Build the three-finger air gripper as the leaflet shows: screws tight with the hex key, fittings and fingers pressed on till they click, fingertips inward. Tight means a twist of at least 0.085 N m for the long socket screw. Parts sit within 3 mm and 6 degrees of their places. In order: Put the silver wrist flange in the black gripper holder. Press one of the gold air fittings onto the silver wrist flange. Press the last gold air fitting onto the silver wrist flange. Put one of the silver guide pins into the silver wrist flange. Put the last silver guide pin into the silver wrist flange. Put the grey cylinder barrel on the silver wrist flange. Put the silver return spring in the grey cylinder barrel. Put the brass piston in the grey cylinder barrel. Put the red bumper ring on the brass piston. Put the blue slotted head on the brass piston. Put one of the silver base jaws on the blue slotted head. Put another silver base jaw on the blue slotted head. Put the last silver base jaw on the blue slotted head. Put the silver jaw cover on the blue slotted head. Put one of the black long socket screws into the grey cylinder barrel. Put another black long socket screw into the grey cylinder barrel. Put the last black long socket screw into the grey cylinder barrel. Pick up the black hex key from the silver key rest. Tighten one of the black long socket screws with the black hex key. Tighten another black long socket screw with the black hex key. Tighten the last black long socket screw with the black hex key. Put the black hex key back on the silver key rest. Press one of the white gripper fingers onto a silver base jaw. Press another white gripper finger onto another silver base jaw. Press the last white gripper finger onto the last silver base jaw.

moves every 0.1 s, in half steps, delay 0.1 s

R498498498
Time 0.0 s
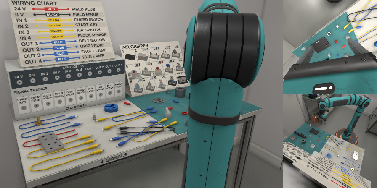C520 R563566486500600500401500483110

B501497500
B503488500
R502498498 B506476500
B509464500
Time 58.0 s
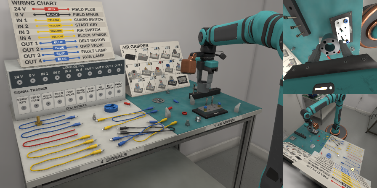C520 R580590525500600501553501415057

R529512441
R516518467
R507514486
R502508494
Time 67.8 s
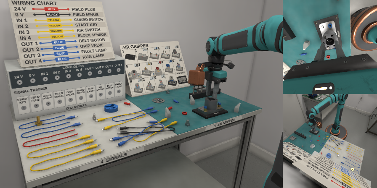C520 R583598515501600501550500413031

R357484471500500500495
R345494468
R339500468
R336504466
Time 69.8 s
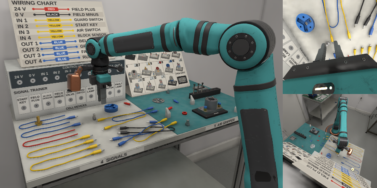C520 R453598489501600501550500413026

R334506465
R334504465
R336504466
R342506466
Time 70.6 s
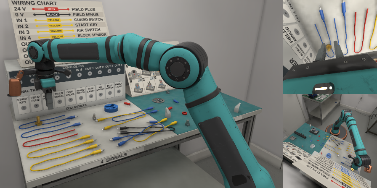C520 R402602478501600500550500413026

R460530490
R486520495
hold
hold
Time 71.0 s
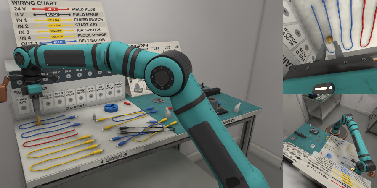C520 R395607476500600500550500413026

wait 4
R502496500
R504494500
hold
hold
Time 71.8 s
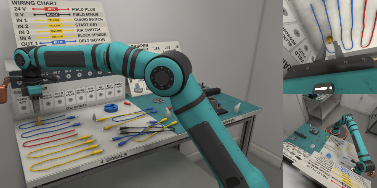C520 R395607476500600500550500413026

hold
hold
R500508500
R500518500
R500528500
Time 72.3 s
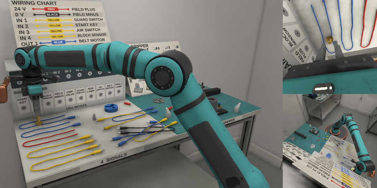C520 R395607477500600500550500413026

R502528500
R502520498
R502512498500500500474
hold
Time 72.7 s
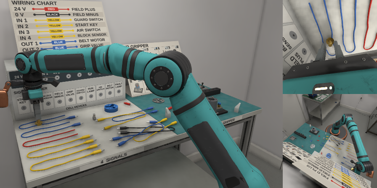C520 R395612477500600500550500413026

hold
hold
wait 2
R506480500
R516464503
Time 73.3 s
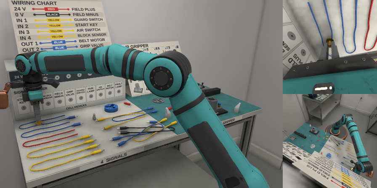C520 R395613477500600500550500413011

R550448509
R583444512
R599454515
R593468515
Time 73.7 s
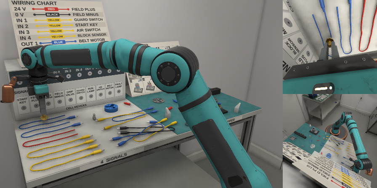C520 R405605479500600500550500413011

R566484509
hold
hold
hold
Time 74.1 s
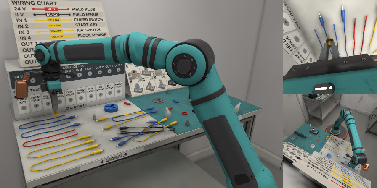C520 R412603480500600500550500413011

hold
R532492506
R564490511
R605486519
R635482525
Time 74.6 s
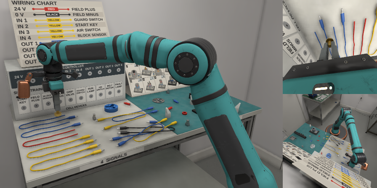C520 R418603481500600500550500413011

R653482528
R661482530
R663482528
R665482530
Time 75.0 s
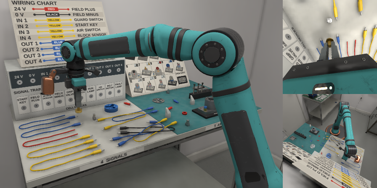C520 R442601486500600500550500413011

R665482530
R665482530
R665482530
R665482530
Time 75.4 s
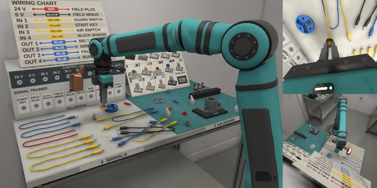C520 R468598492500600500550500413011

R665480530
R665480530
R665480530
R665480530
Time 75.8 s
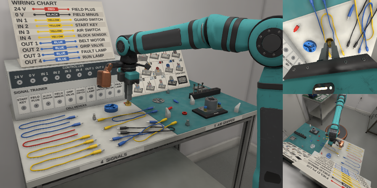C520 R490596497500600500550500413011

R665480530
R667480531
R667480531
R667480531
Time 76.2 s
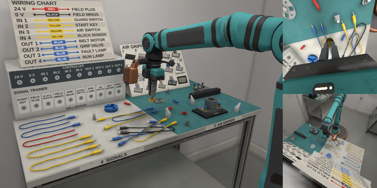C520 R520593503499600500550500413011

R667482531
R667482531
R667482533
R665484532
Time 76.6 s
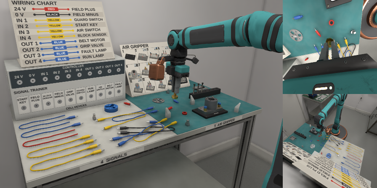C520 R546591508499600500550500413011

R663488530
R657492530
R641502525500498498500
R617512522
